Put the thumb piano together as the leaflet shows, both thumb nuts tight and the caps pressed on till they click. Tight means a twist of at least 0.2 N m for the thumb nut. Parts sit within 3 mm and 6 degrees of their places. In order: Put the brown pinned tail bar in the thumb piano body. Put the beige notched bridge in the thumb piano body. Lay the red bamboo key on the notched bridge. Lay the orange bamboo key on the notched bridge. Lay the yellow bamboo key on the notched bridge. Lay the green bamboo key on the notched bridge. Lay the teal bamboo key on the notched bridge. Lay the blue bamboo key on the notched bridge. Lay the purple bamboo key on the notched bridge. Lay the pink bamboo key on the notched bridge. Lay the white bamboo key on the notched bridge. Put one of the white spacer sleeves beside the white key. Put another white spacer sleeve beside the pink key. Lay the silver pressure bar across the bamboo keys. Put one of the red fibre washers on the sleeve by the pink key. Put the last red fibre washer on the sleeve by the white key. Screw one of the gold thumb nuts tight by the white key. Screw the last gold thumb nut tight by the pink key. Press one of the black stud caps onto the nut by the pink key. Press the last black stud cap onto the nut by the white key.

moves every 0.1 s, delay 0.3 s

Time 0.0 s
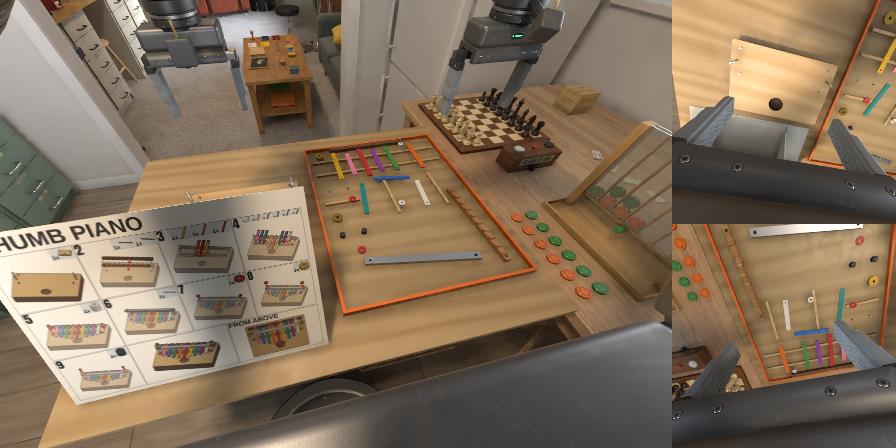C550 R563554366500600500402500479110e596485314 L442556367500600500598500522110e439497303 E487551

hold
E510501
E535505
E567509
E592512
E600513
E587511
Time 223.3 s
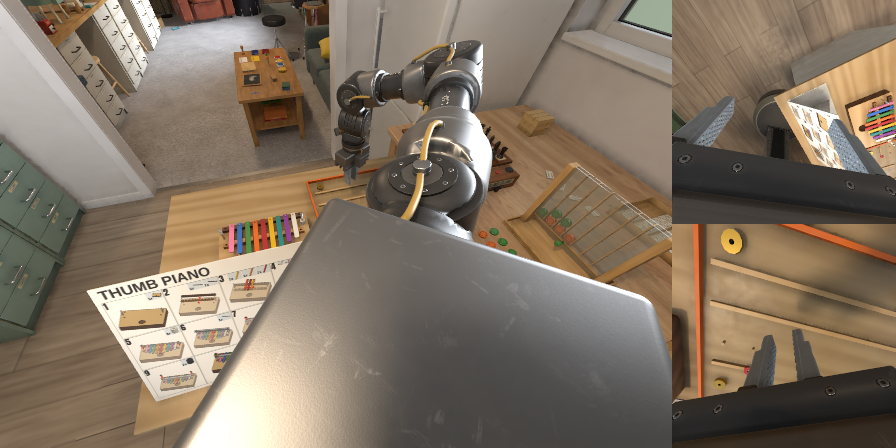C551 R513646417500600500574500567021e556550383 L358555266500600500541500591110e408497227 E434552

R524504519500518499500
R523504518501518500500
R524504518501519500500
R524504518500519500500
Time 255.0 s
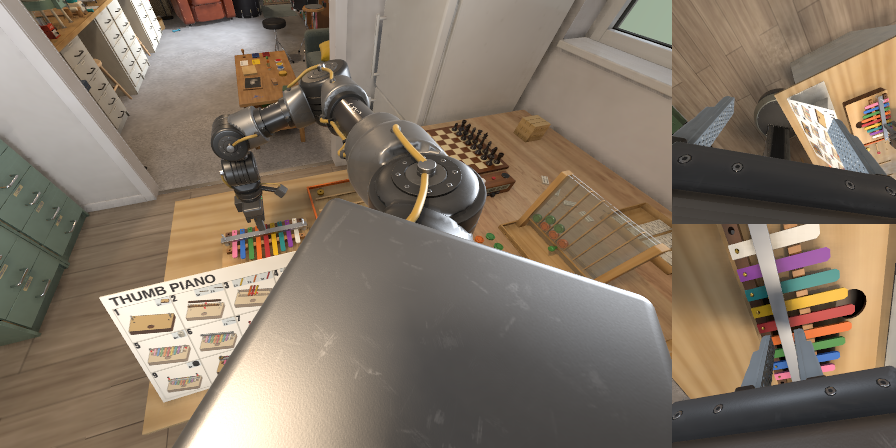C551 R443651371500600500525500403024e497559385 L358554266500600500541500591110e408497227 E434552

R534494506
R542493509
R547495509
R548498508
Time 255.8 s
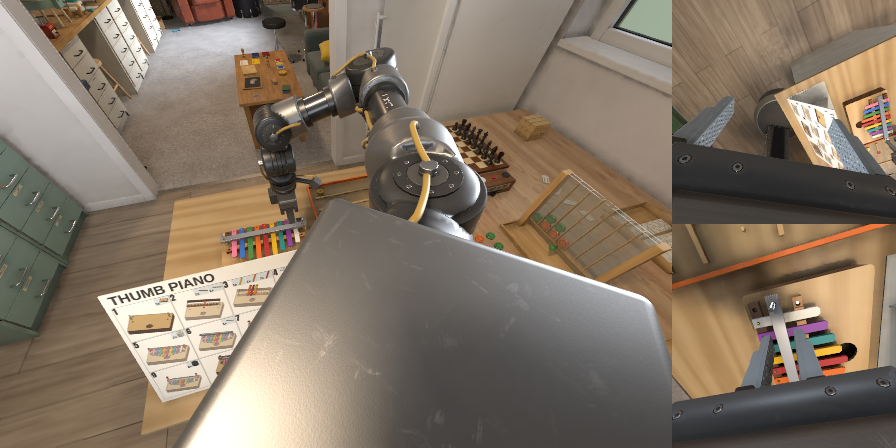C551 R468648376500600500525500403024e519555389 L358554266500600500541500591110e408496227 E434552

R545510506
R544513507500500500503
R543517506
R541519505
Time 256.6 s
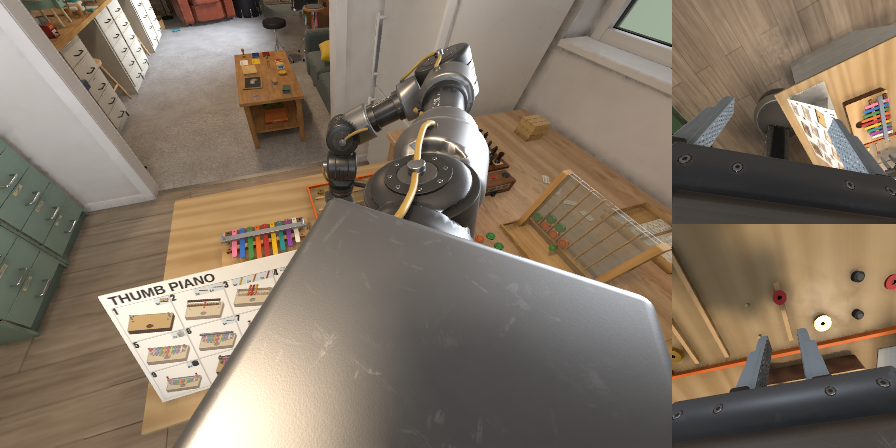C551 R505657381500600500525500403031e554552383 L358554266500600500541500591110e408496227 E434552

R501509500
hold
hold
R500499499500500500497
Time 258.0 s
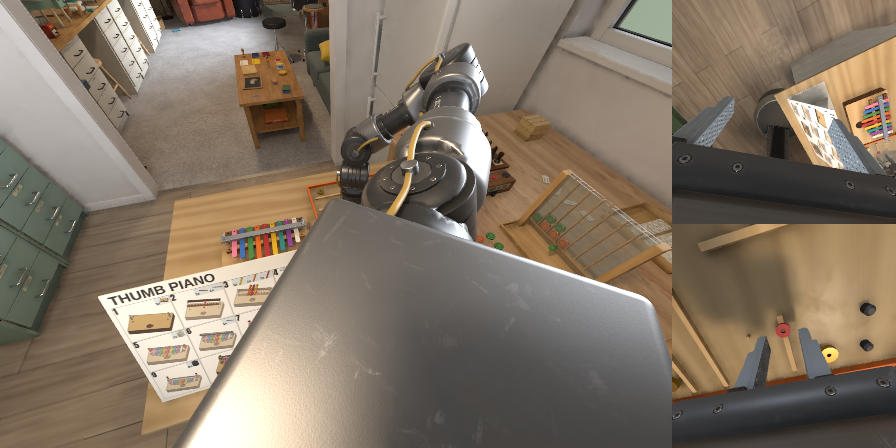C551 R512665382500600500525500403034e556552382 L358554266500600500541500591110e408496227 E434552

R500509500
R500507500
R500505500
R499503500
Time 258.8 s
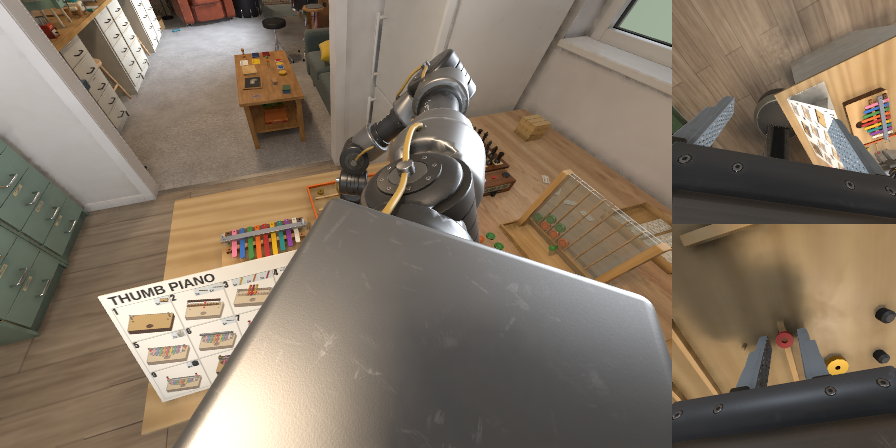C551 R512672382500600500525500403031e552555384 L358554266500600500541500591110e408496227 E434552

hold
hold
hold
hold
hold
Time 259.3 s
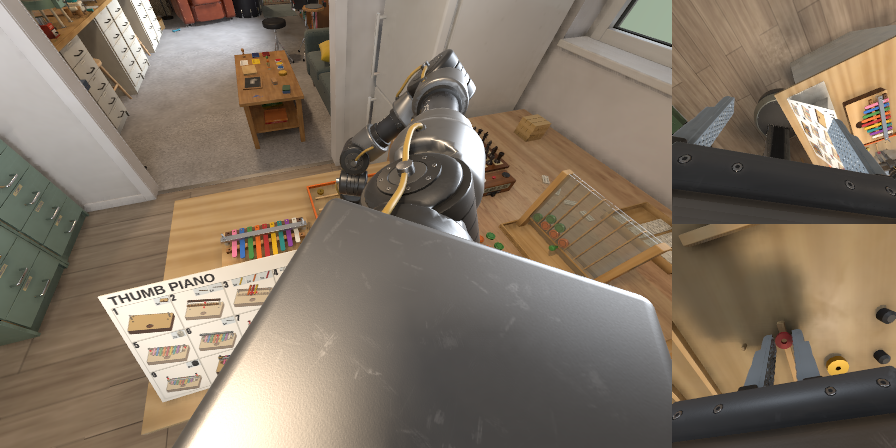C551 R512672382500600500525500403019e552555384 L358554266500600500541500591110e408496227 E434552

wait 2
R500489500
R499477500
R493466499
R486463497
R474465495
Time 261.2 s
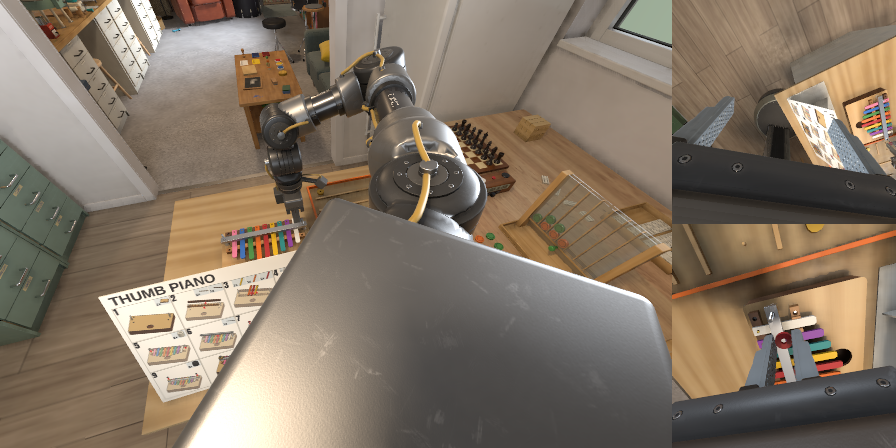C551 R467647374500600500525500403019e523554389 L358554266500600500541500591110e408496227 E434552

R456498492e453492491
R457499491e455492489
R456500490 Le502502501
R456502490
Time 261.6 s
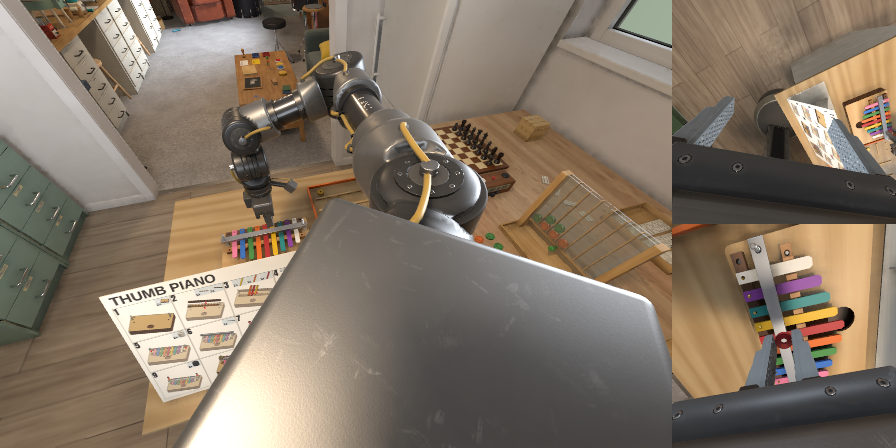C551 R448647371500600499525499403019e504556387 L358555266500600500541500591110e408497227 E434552

R455502491
R458501492
R463502492
R472501494
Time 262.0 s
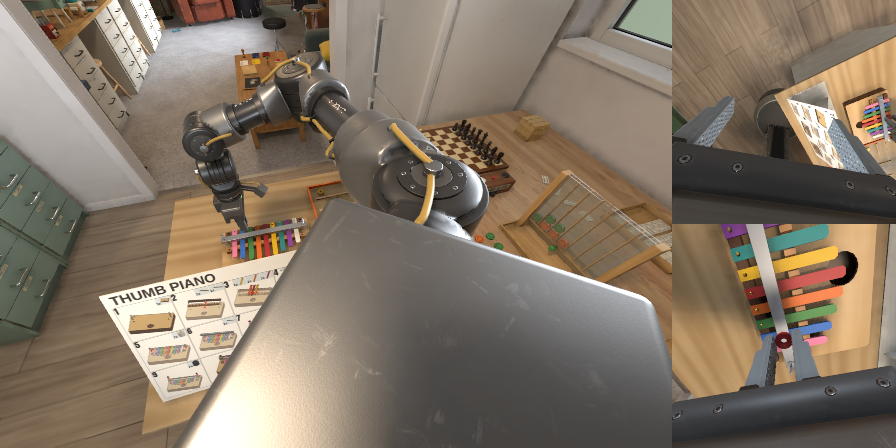C551 R430647367500600499525499403019e485555382 L358554266500600500541500591110e408496227 E434552

R481500496
R491500498
R497500499
hold
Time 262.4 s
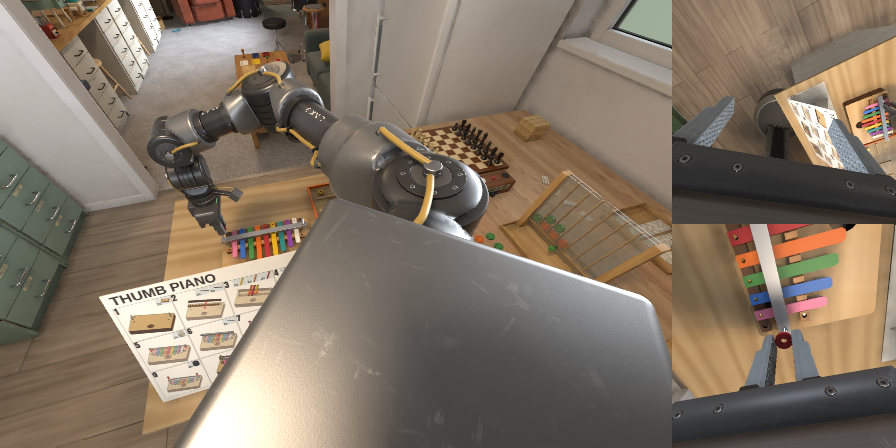C551 R416647364500600500525500403019e471556374 L358554266500600500541500591110e408496227 E434552

hold
hold
R500503500
R501507500
R501509500e496502498
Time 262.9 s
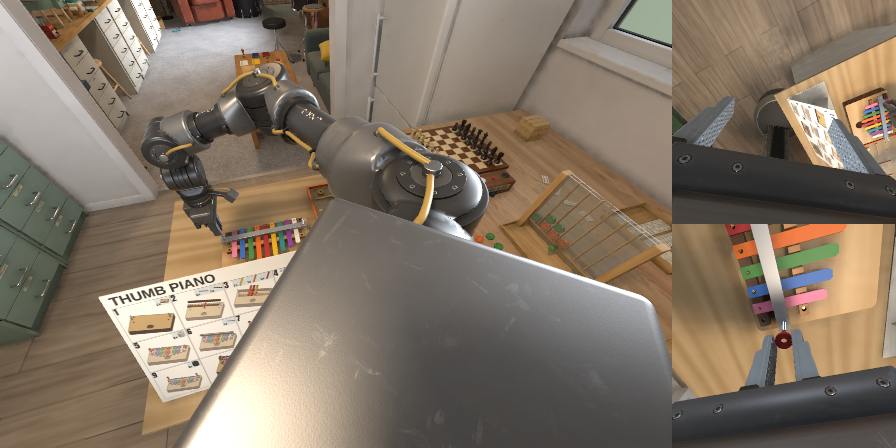C551 R414648363500600500525500403019e469556372 L358554266500600500541500591110e408496227 E434552

R500509500
R500507500
R500505499
R500502500
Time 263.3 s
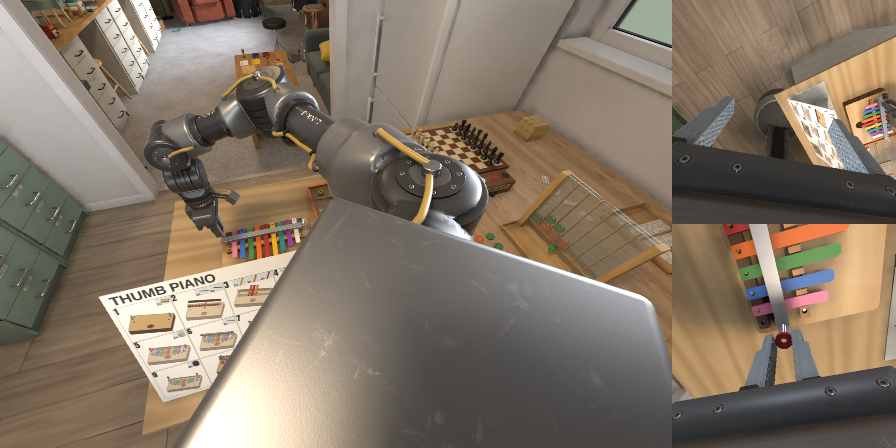C551 R414650364500600500525500403019e469557372 L358554266500600500541500591110e408496227 E434552

hold
hold
hold
R499500499
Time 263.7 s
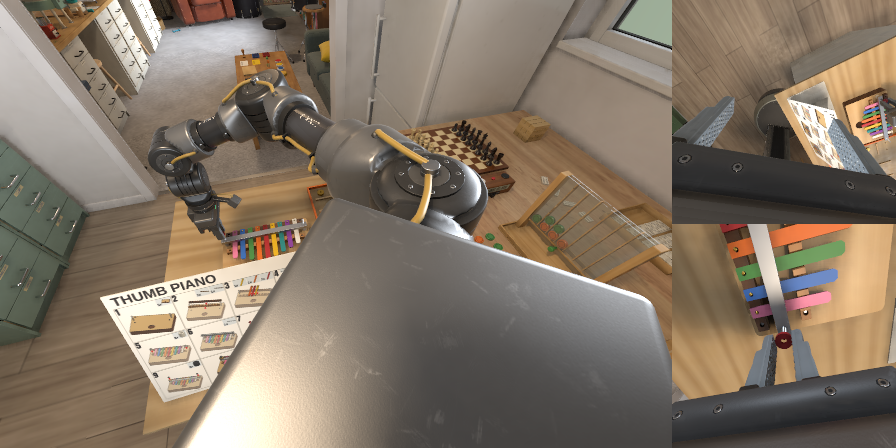C551 R414653364500600500525500403019e468559372 L358555266500600500541500591110e408497227 E434552

hold
R500502499
R500502500
R500503500
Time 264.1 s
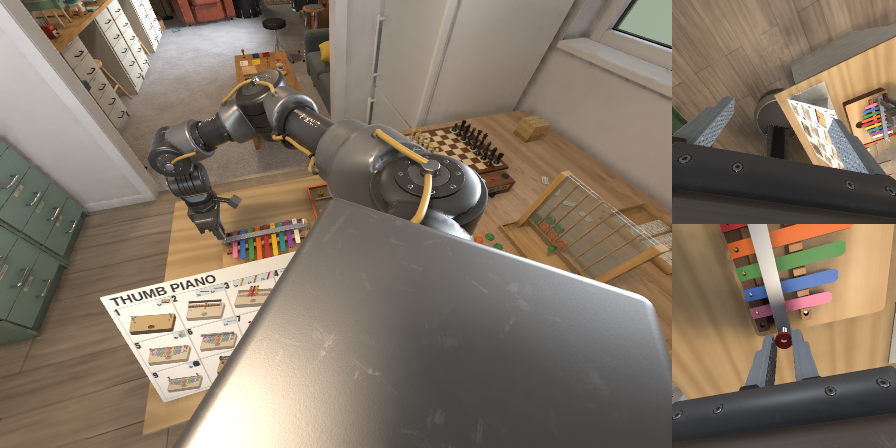C551 R414653364500600500525500403019e468559372 L358555266500600500541500591110e408497227 E434552

R500504500
R500505500
R499504500
R500502500
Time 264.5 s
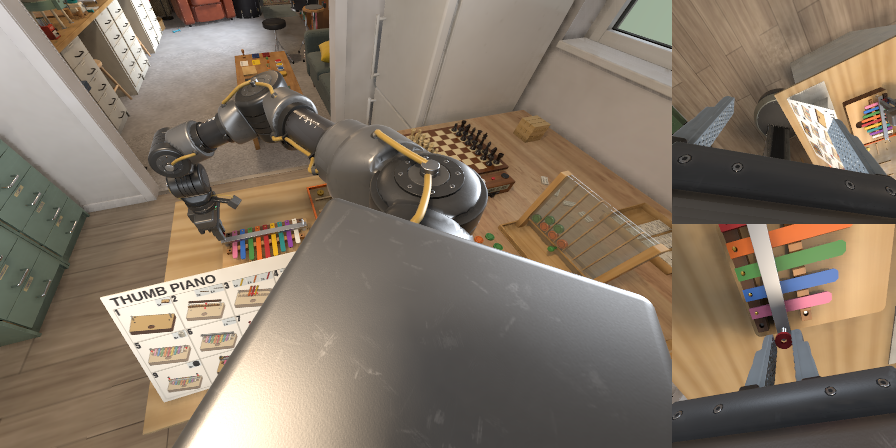C551 R414654364500600500525500403019e468559372 L357555266500600500541500591110e407497227 E434552

hold
hold
hold
hold
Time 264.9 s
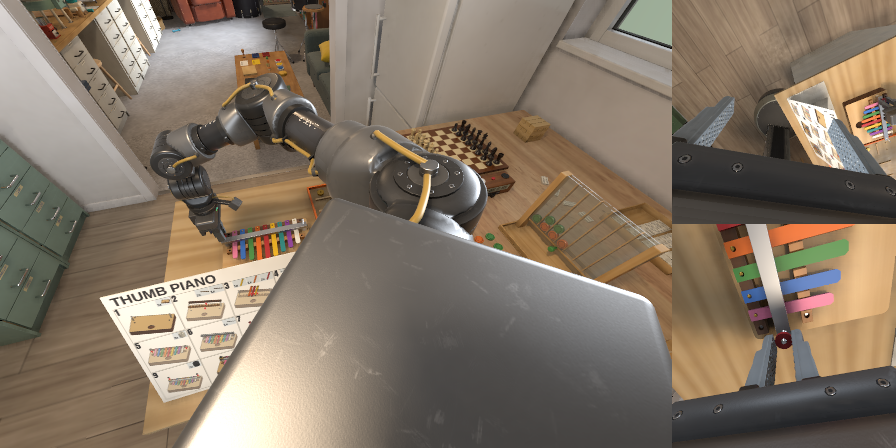C551 R414655363500600500525500403019e468560371 L358555266500600500541500591110e408497226 E434552

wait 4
R500502499
R500504499
R500506499
R500507500
R500507500
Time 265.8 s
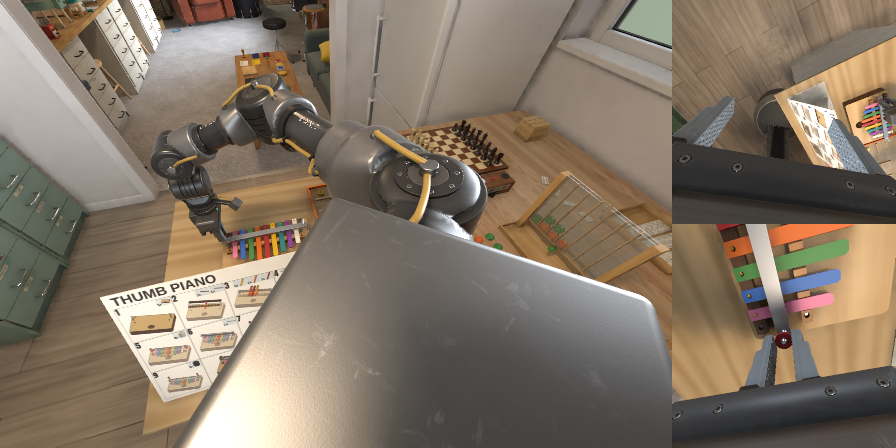C551 R414655364500600500525500403019e468560371 L358555266500600500541500591110e408497227 E434552

R500507501
R500505501
R500503500
hold
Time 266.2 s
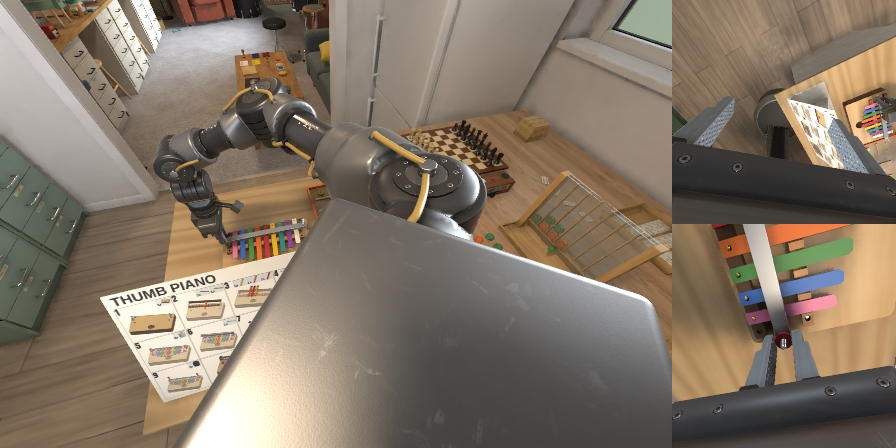C551 R414658363500600500525500403019e468562371 L358555266500600500541500591110e408497226 E434552

hold
R500500500
hold
hold
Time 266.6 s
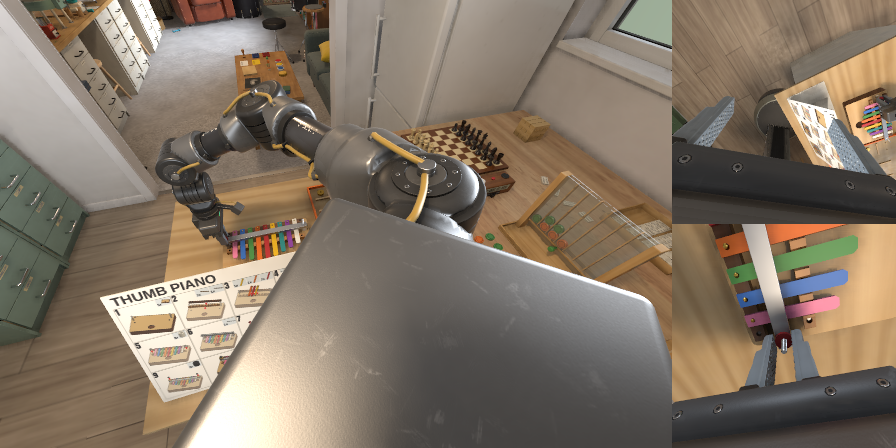C551 R414660364500600500525500403019e467563370 L358555266500600500541500591110e408497227 E434552

hold
hold
hold
R500500500500500500515
R500500500500500500507
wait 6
R500492500
R500485500
R500481500
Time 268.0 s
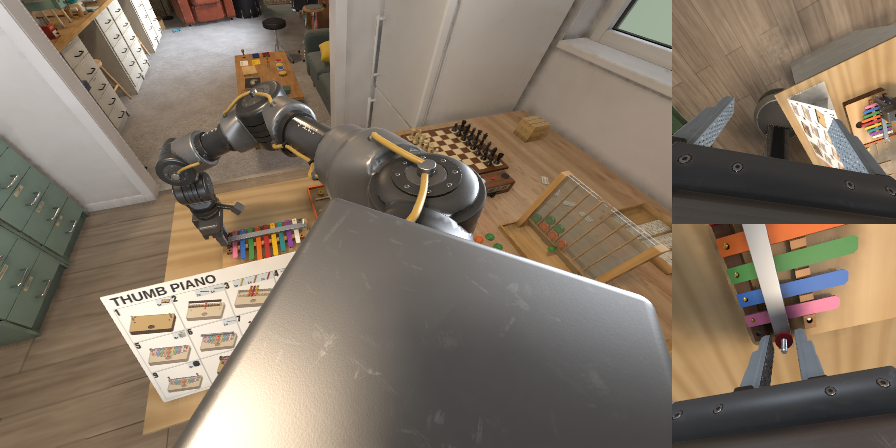C551 R414660364500600500525500403026e467563370 L358555266500600500541500591110e408497227 E434552

R501482499
R501484499
R500489499
R500494499
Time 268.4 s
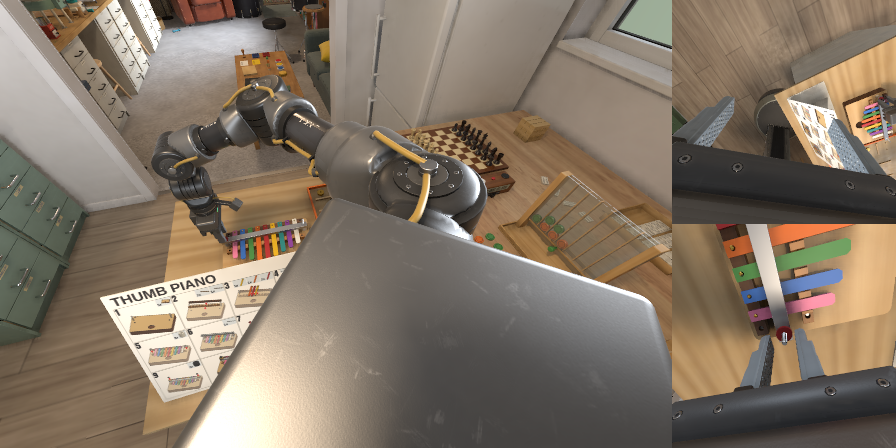C551 R414655364500600500525500403026e468560371 L358555266500600500541500591110e408497227 E434552

R500498500
hold
hold
R510499501500499500500
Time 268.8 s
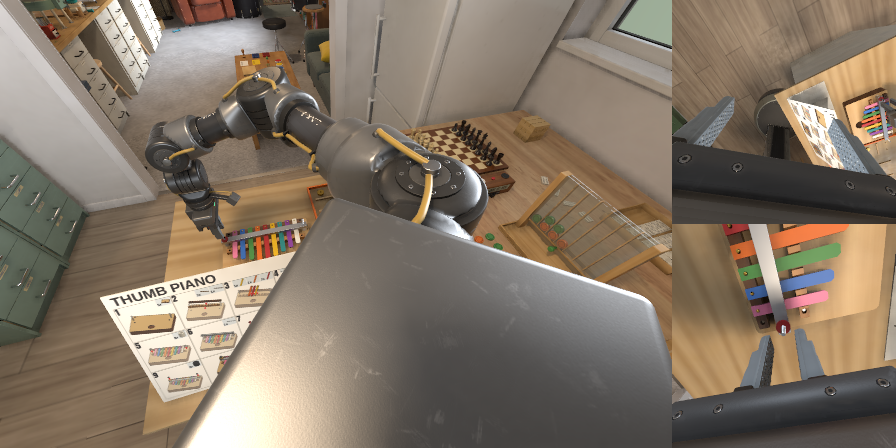C551 R414650363500600500525500403026e469558372 L358555266500600500541500591110e408497227 E434552

R522498502500498500500
R535496505500497500500
R542495506500496500500e535492520
R546495506500495500500
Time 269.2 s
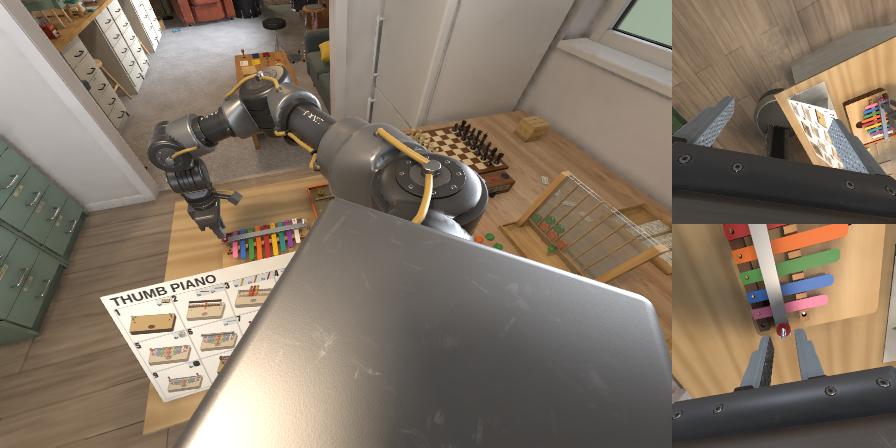C551 R417650364500600500526500403026e470558373 L358555266500600500541500591110e408497227 E434552

R546496505500495500500
R545497505500495499500
R545498505500495499500
R546499504500494500500
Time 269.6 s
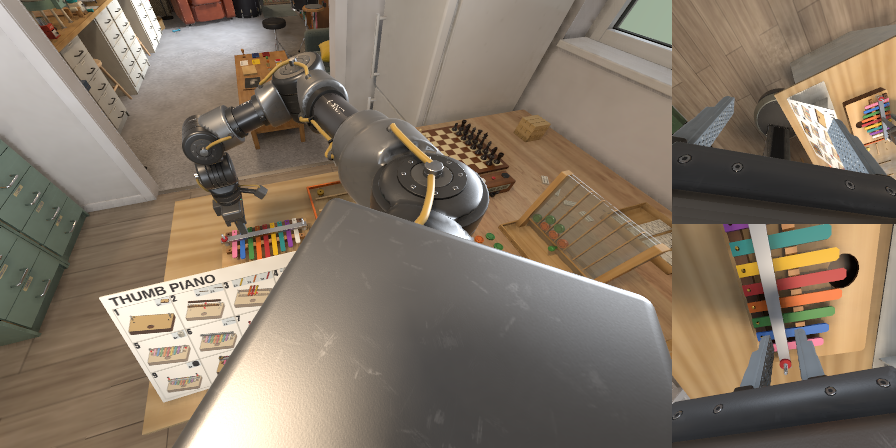C551 R434648366500600500532500405026e484555381 L358554266500600500541500591110e408497227 E434552

R548500504500493500500
R547500503499493499500
R547501502499493499500
R546501501500493500500
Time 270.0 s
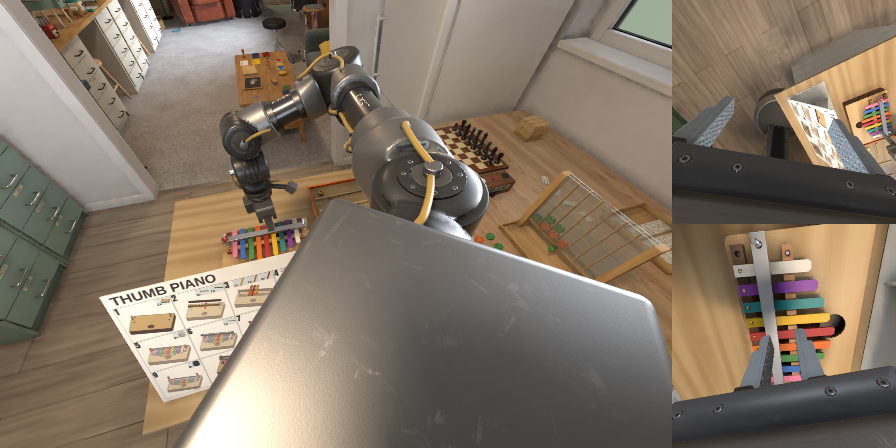C551 R451647368500600501538501408026e503554387 L358555266500600500541500591110e408497227 E434552

R547502501500492500500
R547503501500492500500
R546505499500492499500
R545507494500492499500
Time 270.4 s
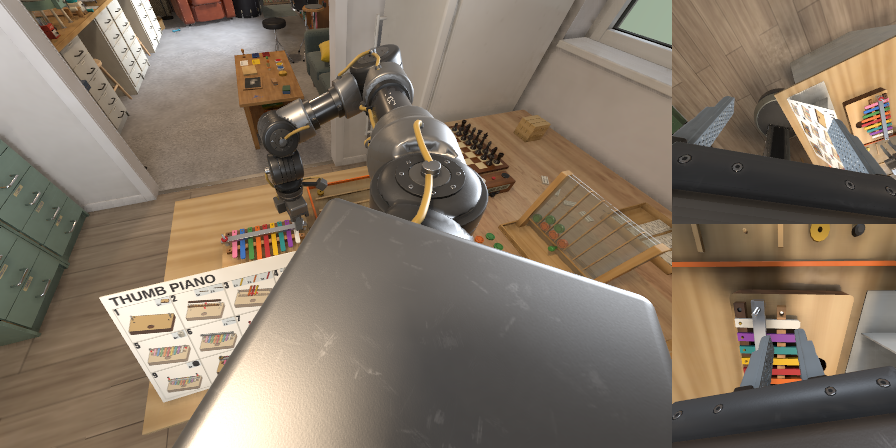C551 R473647369500600500549500413026e522554389 L358555266500600500541500591110e408497227 E434552

R542508490500491500500
R541511485500491500500
R538513480500490500504
R537515475500490500500
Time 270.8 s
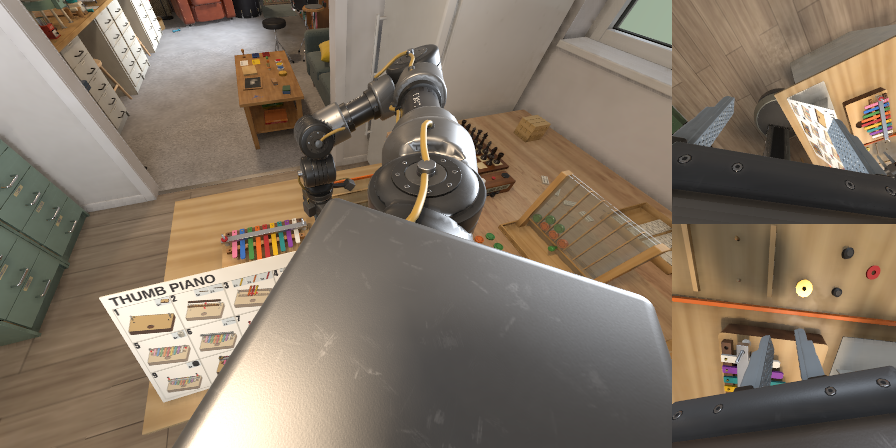C551 R492650368500600500559500419026e540553387 L358554266500600500541500591110e408497227 E434552

R535515472499491500500
R530515468499492500500
R524515465500493500504
R516516465500494500500
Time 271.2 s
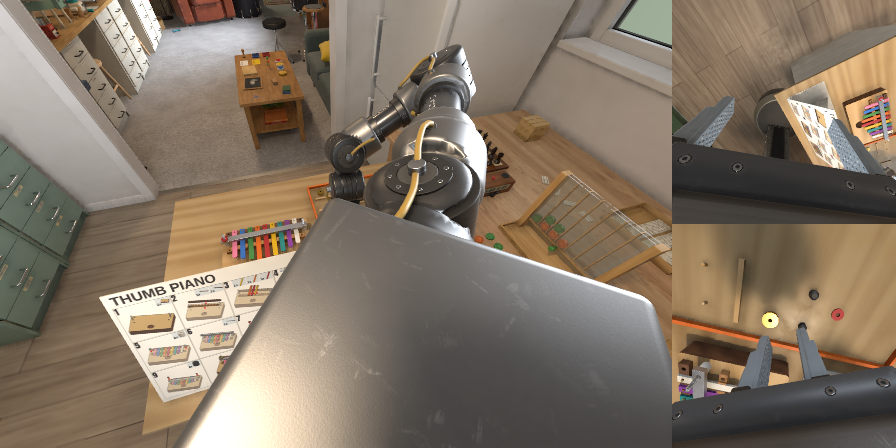C551 R508655359500600501570500429030e552553384 L358554266500600500541500591110e408497227 E434552

R509517470500496500500
R504517482
R501515493
R500509499
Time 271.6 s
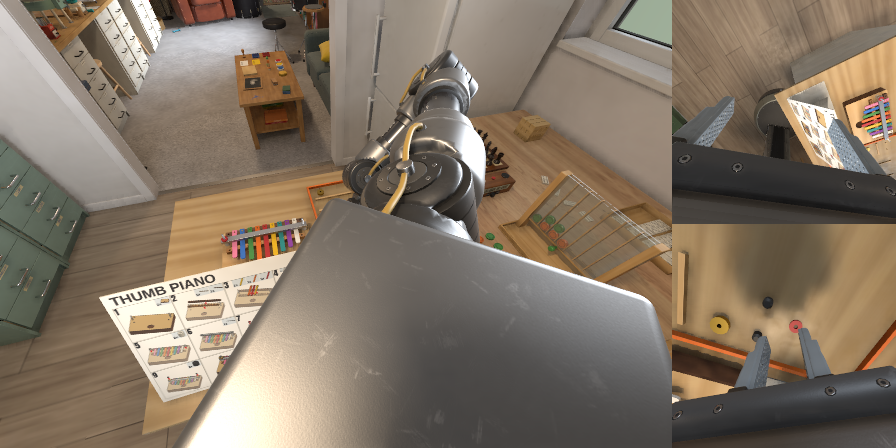C551 R517662345500600500577500436034e553555383 L358554266500600500541500591110e408497227 E434552

hold
hold
hold
hold
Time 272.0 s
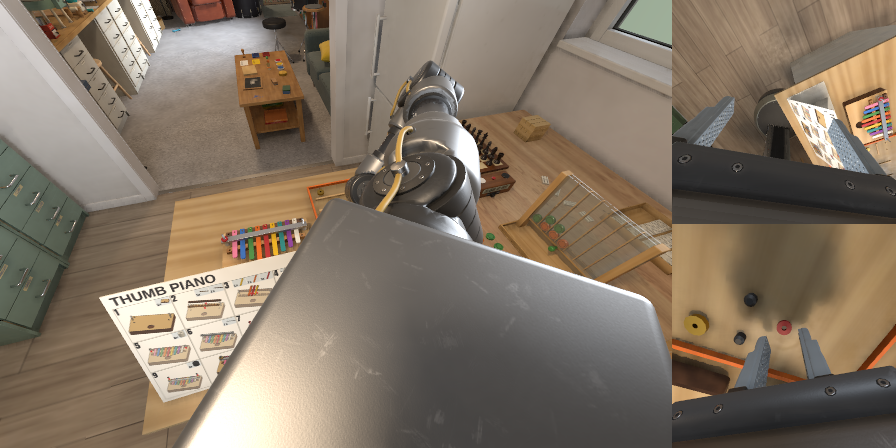C551 R517667342500600500577500436034e548560384 L358554266500600500541500591110e408497227 E434552

hold
R501502501
R501505501500499500497
R502509501500499500507
R502511500
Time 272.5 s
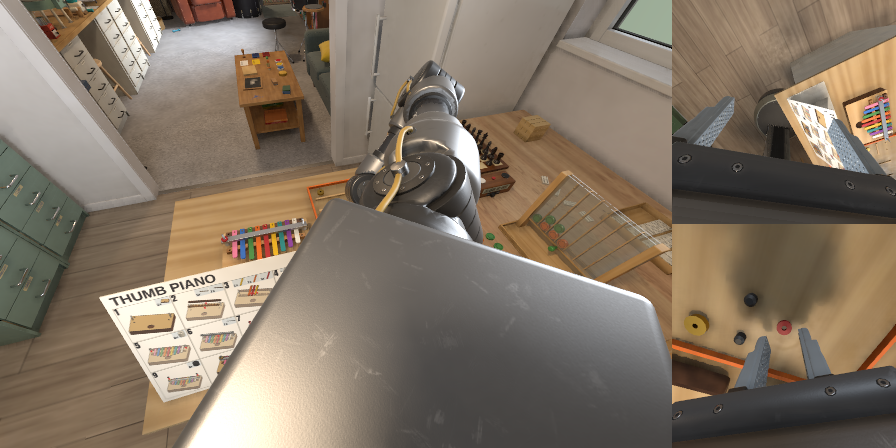C551 R517667342500600500577500436034e548560384 L358555266500600500541500591110e408497227 E434552

R501511500
R500510500
R500508500
R501505500
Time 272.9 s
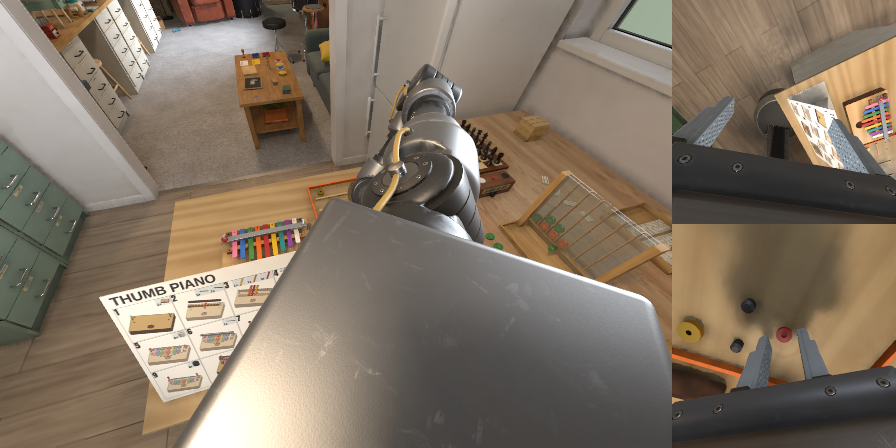C551 R518671343500600500578500437031e547561384 L358554266500600500541500591110e408497227 E434552

R500502500
hold
R500500500
hold
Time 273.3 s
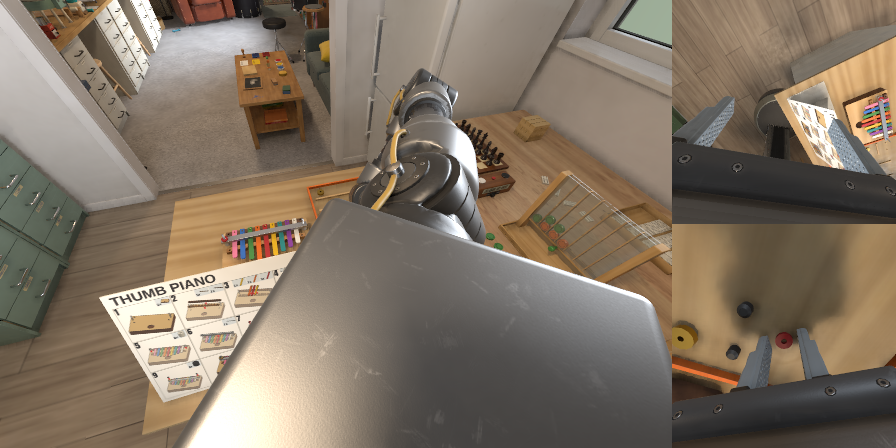C551 R518674343500600500578500437031e546563384 L358554266500600500541500591110e408497227 E434552

hold
R500500500499500500495
hold
R500501500500500500500
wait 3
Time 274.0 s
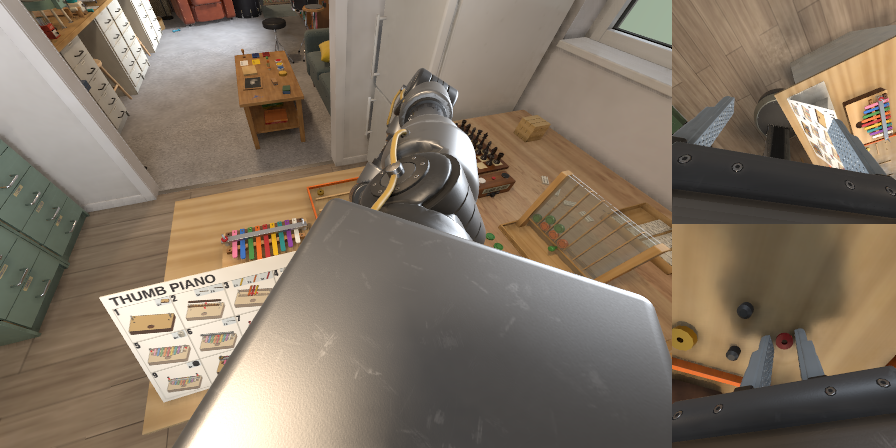C551 R518674343500600499578499437026e546563384 L358554266500600500541500591110e408497227 E434552

R500499499500500500474
hold
R500500500
hold
hold
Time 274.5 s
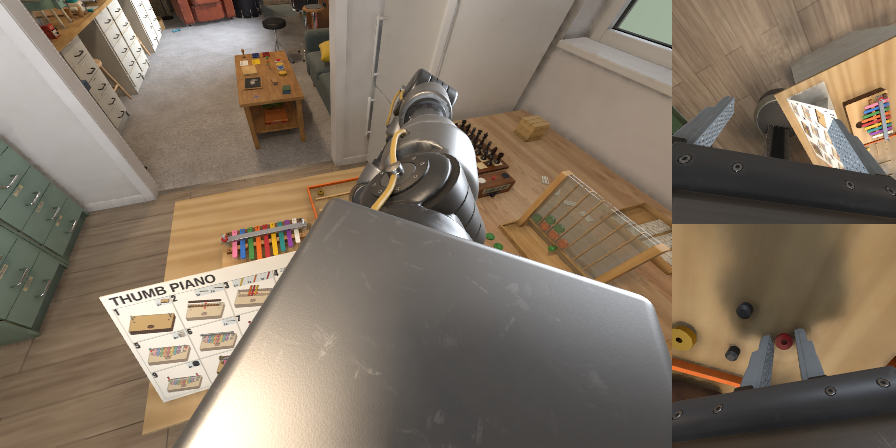C551 R518675343500600500578500437025e546563384 L358554266500600500541500591110e408497227 E434552

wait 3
R500491501
R500480502
R496470505500498500500
R491465509500495500500
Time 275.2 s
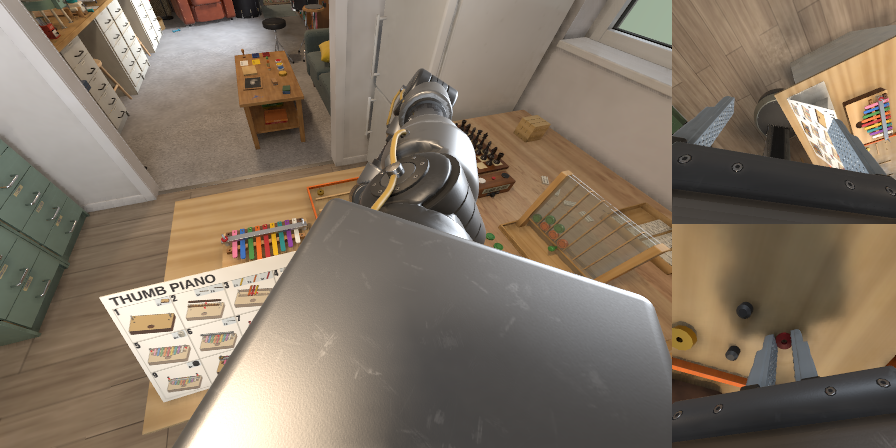C551 R518674343500600500578500437017e546563384 L358555266500600500541500591110e408497227 E434552

R485468517500490500500
R480475523500486499500
R476479527500484499500
R473480528501484500500
